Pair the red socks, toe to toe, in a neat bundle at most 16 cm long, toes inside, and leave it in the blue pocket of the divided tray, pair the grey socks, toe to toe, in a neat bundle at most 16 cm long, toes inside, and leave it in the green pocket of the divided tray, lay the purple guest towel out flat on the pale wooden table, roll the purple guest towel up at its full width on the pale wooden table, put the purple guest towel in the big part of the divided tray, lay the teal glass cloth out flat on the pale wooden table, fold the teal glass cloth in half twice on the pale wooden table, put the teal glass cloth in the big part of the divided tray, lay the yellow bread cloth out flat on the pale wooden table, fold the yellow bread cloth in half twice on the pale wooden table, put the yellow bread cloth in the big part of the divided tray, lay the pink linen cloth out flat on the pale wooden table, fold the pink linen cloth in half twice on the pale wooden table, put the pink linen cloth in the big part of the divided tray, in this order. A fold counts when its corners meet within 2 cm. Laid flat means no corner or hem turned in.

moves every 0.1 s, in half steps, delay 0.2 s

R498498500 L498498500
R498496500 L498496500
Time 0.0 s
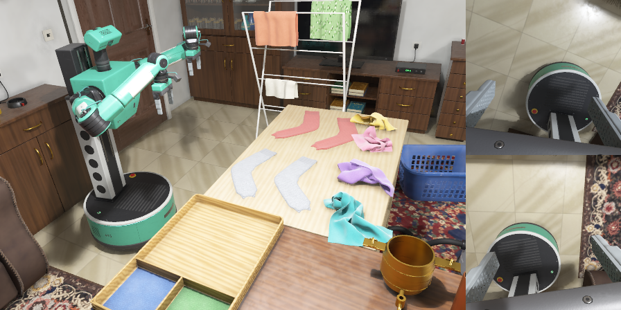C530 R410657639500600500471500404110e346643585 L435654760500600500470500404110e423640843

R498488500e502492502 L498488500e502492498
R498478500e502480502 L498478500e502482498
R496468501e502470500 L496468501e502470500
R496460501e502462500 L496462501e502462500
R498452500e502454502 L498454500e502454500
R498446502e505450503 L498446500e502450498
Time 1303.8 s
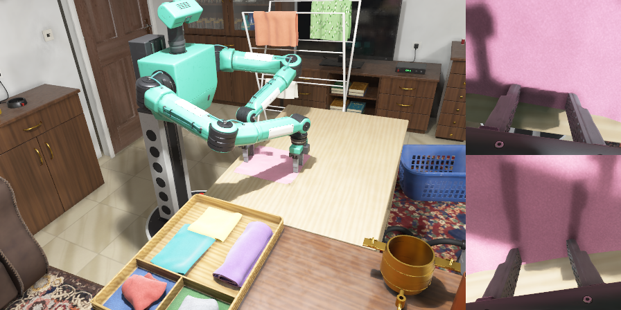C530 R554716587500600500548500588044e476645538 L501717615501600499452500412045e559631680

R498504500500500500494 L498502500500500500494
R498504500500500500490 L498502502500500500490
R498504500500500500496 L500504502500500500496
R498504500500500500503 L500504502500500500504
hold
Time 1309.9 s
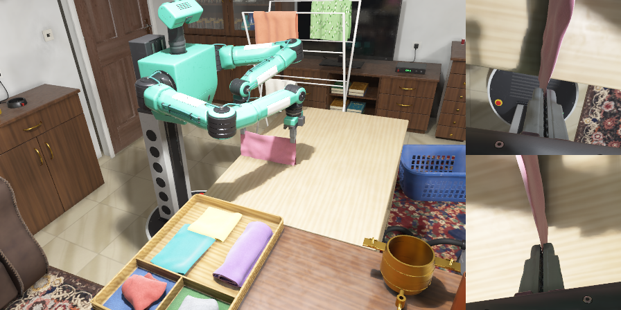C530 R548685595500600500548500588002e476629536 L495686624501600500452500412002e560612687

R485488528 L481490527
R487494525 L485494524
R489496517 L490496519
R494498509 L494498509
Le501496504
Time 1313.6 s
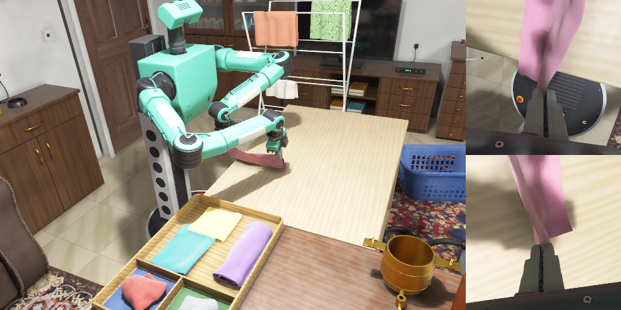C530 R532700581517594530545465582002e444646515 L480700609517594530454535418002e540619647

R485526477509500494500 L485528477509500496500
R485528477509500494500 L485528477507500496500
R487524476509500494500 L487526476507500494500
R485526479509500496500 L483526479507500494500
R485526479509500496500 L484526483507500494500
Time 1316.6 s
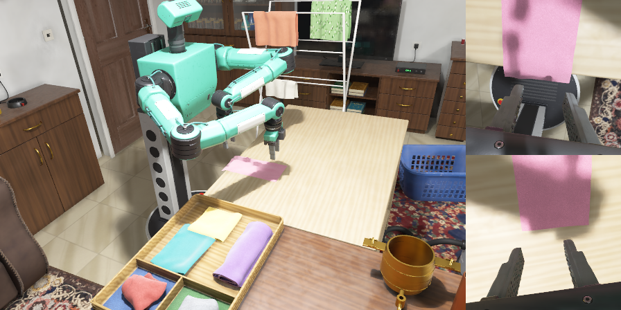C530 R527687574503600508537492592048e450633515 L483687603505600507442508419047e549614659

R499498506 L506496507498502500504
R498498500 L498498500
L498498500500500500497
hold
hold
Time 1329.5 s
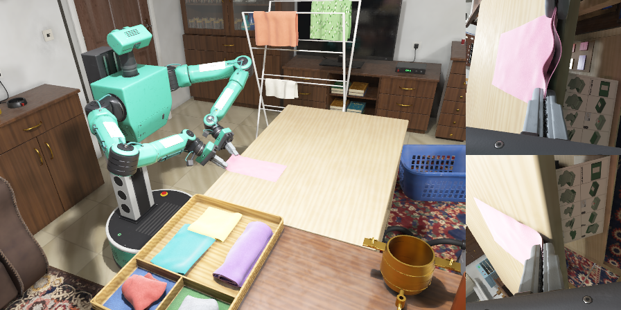C530 R475714595577563489443576531002e388654524 L487714618552549430454585526002e502641723

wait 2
R498494500500500502500 L498492500500500502500
R496486501 L498486500501500504500e498482500
R497476503503500503500 L498478500504500507500e497470503
R495468503503500505500 L496472501504500509500e495464505
R495460503501500506500 L496464501504500509500
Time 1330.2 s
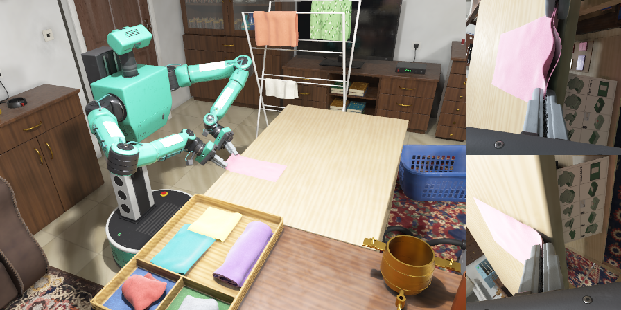C530 R474713595577563489442575532002e387652524 L487713618551551431452584526002e502637723

R495456503501500506500 L496460501504500511500
R493454504504500507500 L496456501507500513500
R493452504506500509500e494456499 L495452503509500514500
R493444504506500511500 L493444504510500516500
R493440506507500513500 L492440502510500516500e476426513
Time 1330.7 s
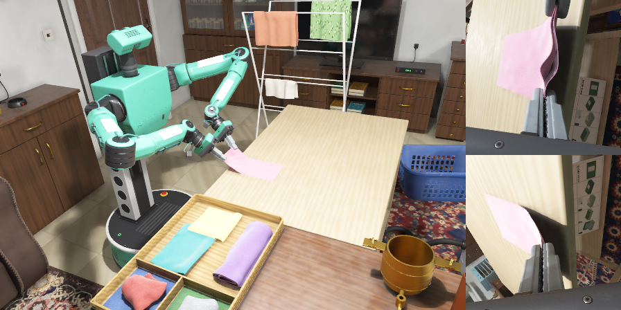C530 R473702596573568491438571534002e386643524 L486703618546559434444577530002e500625726

R495438505507500513500 L490438502510500516500e472424512
R495436505506500511500 L487438505510500516500e470426515
R493436504504500511500 L487436507508500517500e469430517
R491440504504500511500 L489440506507500515500
R491440504506500511500 L493440506507500515500
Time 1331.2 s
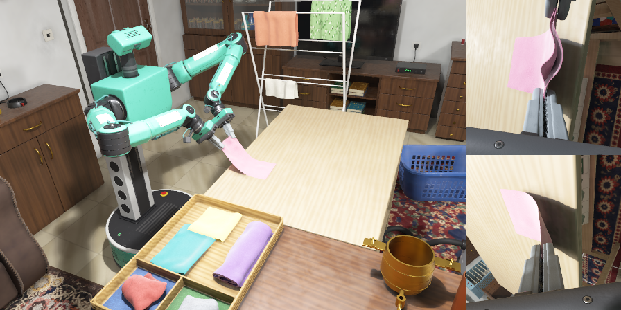C530 R472687597565576496431562538002e384631524 L484688619536571439434565536002e493606730

R489438504506500509500 L493440506507500513500
R489434506506500509500 L491438508507500513500
R490436508504500509500 L488440509507500513500
R488442511504500509500e496466509 L488442509506500511500e479472517
R488448509504500509500 L490446508506500511500e483478514
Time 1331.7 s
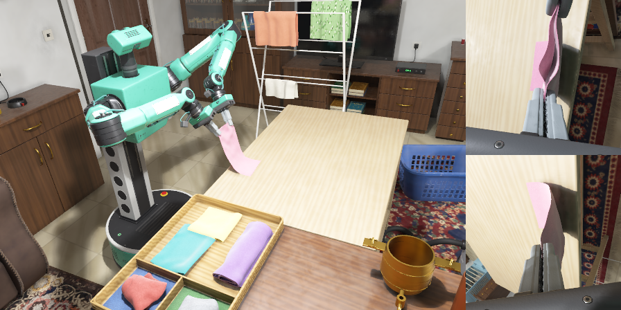C530 R469671598558581499426553541002e381622525 L482672620527578444426554540002e485595736

R487454507504500507500 L489450506506500507500
R487456507503500505500 L491454504503500505500
R489458506 L491458504
R491460506503500503500 L489460504501500504500
R491462506 L489464506503500503500
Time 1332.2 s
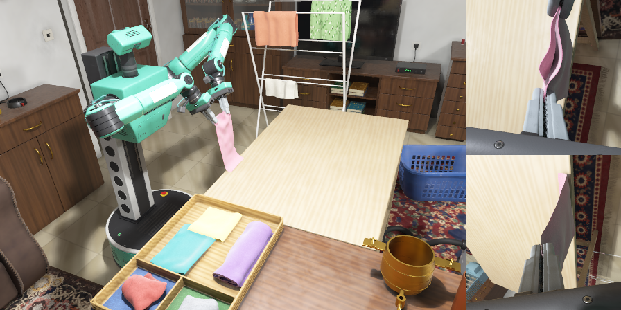C530 R466658600553585502423547542002e379616527 L480659622521582447423547542002e482590740

R491466504501500504500 L491468506503500503500e493492506
R493474504 L493476506
R493482506500500502500 L495484503500500502500
hold
L498498500
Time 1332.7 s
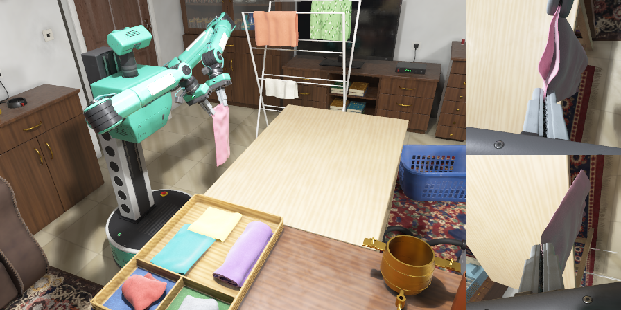C530 R465650601551586503421544543002e379612528 L477652623519583448422545543002e480588741

hold
R498498500
hold
hold
hold
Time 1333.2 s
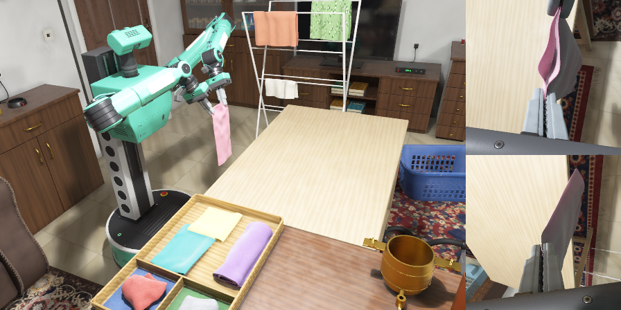C530 R464650601550586503421544543002e379612528 L477651623519584448421544543002e480589741

hold
hold
hold
hold
hold
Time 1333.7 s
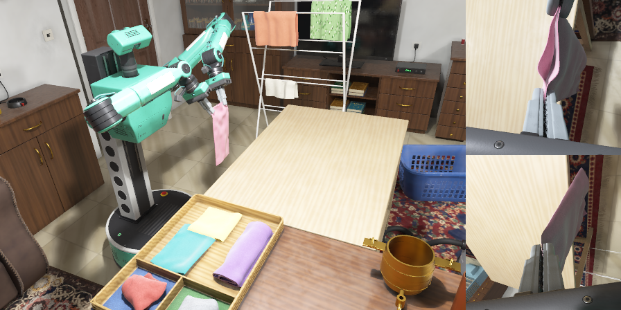C530 R464650601550586503421544543002e379612528 L477651623519584448421544543002e480589741

hold
hold
hold
R498500502
R498508502 L499508504
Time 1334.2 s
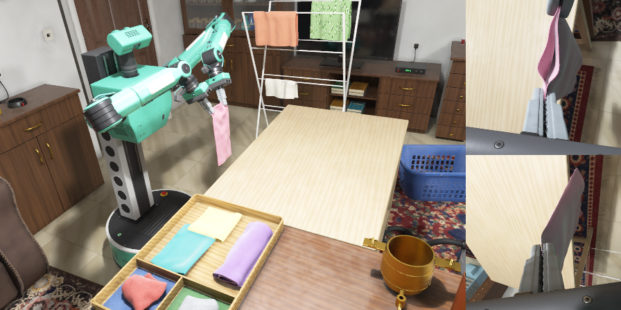C530 R464650601550586503421544543002e379612528 L477651623519584448421544543002e480589741

R497518503 L499518506
R496532501 L501530504
R498538500e501516496 L500536502
R500538500502500500500e503514495 L502538502e508508490
R500528500 L502532502
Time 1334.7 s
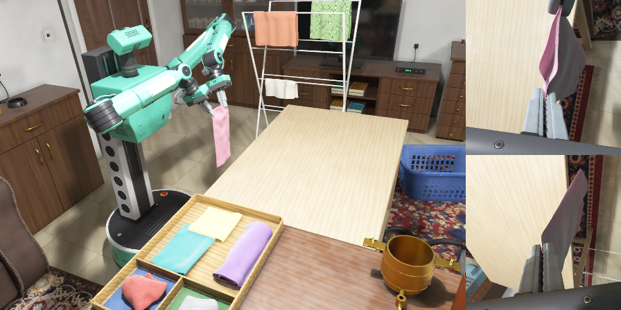C530 R464655601550586503421544543002e379615527 L478656623519583448421544543002e482591741

R502518498 L503518497
R507510496500500502500 L509510496
R520506490 L523504491500500502500
R531504483 L534502485
R540502477 L542502479
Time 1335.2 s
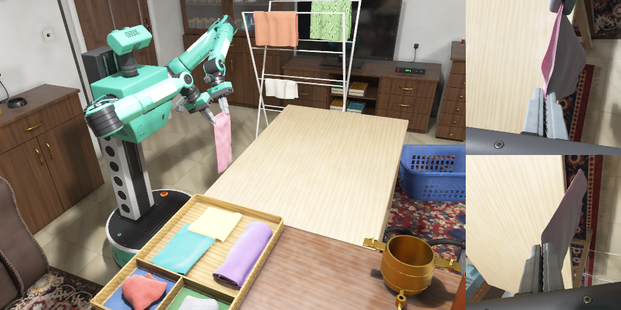C530 R466661600550587504421543543002e380617527 L480662623519584448421544543002e483592739

R543502472 L548500475e512514479
R547504470500500500500 L548502475502500500500e511512475
R549504469 L544502474e513514473
R547504472500502502500 L542504475500500500500e515516472
R542506477 L538508476500500502500
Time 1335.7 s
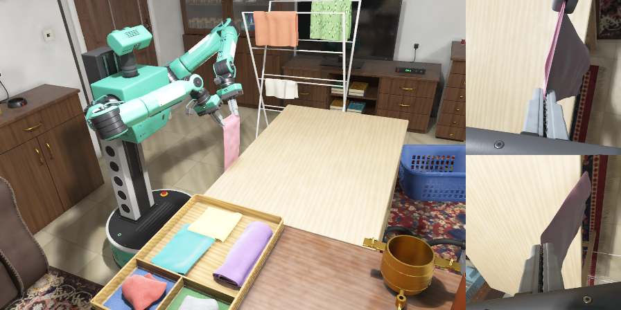C530 R477662594549587504421543543002e384620527 L492663616518584449421543544002e487596734

R537510480500500500500 L539510479
R535514480 L539512481
R533516483502500500500 L539514481
R533518483 L537516480
R535518480 L537518482e511518473
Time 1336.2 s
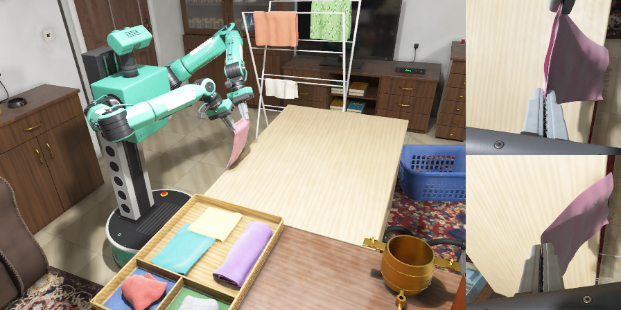C530 R488665587548587505420542544002e389624529 L502666610516585449421542544002e490601729

R537516480500500500500 L535516482500500502500e509516474
R535514480 L534516485e511520475
R533514481 L532516487e511524477
R531516481 L530516485
R531516481e521508510 L529516484
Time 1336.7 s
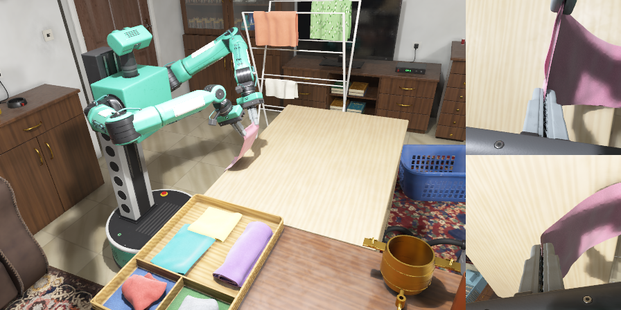C530 R498670582548588506420541544002e393627530 L512671605515585450420541544002e493606723

R531516481 L531514481
R529516482 L531516483
R527518484 L531520481
R525516484 L531518481
R522512487 L523514485
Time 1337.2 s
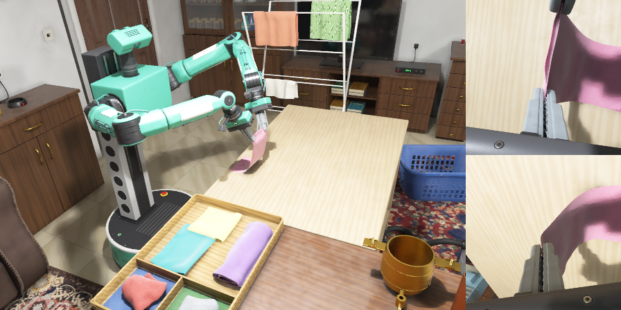C530 R506675577548588506420541544002e398630532 L520676600515585450420541544002e495611717

R516508490 L516508490
R507502496 L507504496
hold
hold
L498496500
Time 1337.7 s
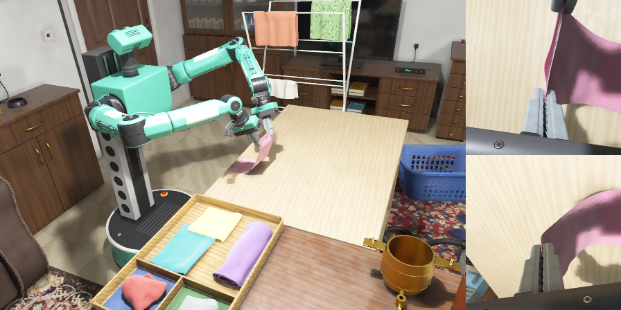C530 R511678575548588505420541544002e400632533 L525679597516585450420541544002e496614714

R498498500500500502500
hold
hold
hold
R497506503498500498500 L495506503500500498500
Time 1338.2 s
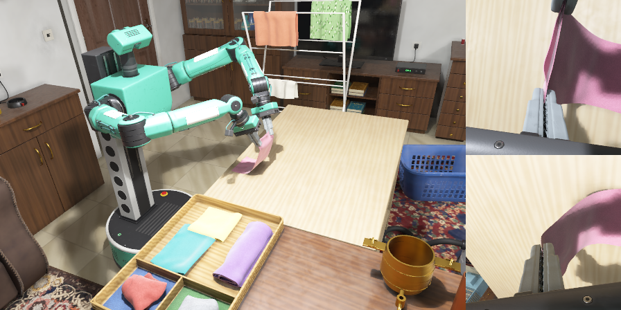C530 R511678575547588506420540544002e400632534 L525679597516585450420541544002e496614714

R497514503497502497500 L493516504499500496500
R493524506497504495500 L491528504499502494500
R491528506497504495500 L491534504497504495500e502510498
R488532509497504495500 L489534504496504493500
R486530509496504493500 L487530507496504493500
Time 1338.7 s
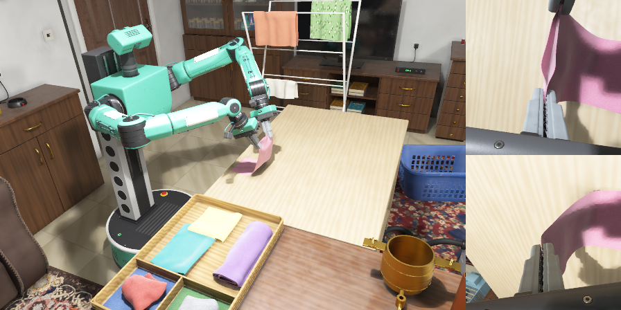C530 R510682576550586503422544545002e399633533 L524684598518584448422544545002e496615715

R481526514494504491500 L484526510496504493500
R477526519494502493500 L482526512494504493500
R476526521494502493500e495504495 L478526513494504491500
R474524520496504491500e492504493 L475526516494502491500
R471524518496504491500 L471524516496502491500e504510511
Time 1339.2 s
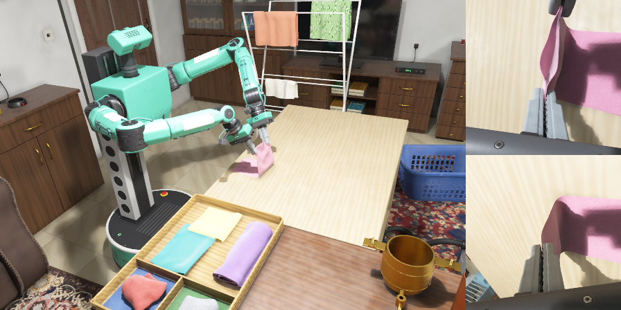C530 R506690579556583497426551545002e397635531 L520692600522580444427551545002e497615717

R469524519494502493500 L473524516496502491500e510530520
R470524521494502493500 L473524518494502491500
R472524520494502491500 L473524518494502491500
R473522518494502491500 L471524518494502491500
R473524516494502491500 L473524518494502491500
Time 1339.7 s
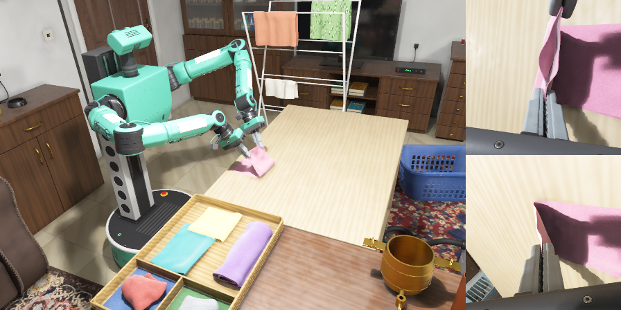C530 R498697584562578492432558544002e395638529 L514699604527575440432559544002e498619722

R473524516494502491500 L477522517494502491500
R473524516494502491500 L477522517494502491500
R475522516494500491500 L477520515494502491500
R477522515494500493500 L477520515494500493500
R478520513496500493500 L477520515497500495500
